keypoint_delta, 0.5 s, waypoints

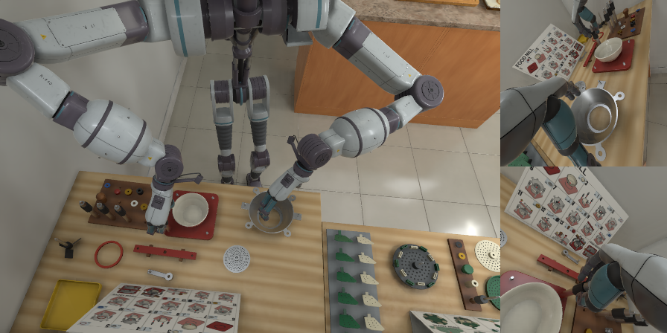R -268 979 345, -17 98 8, -31 2 -95, 24, tips 21 35 153, 34 79 154, 9 79 154. L 144 986 427, 11 99 -3, 76 -6 65, 119, tips 22 28 143, 30 -144 144, 6 -144 146. Base. Camera 1113, 3 87 50, 100 -3 0

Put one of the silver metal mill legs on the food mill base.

R492499525465501444563499462t500500500i500501500m500501500 L499500500501500500501500500t500500500i500500499m500500500 B500500500
